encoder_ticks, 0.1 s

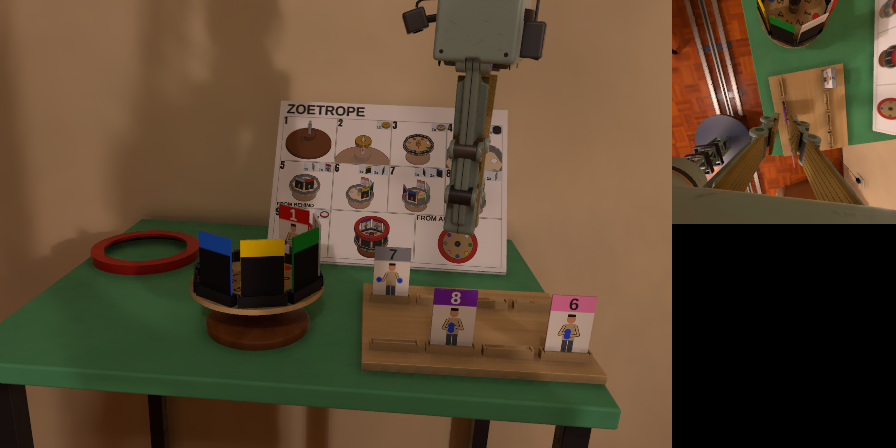R joints -29 34 123 2 24 -46, 578 309 198, 0 1 -100, 96 -29 0, 21. Torso joints 163. Camera -74 413 377, 95 6 -30, 7 -100 3
1718,2429,3443,2069,2316,1527,21,163

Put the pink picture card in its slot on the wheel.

1764,2422,3472,2050,2298,1472,21,163
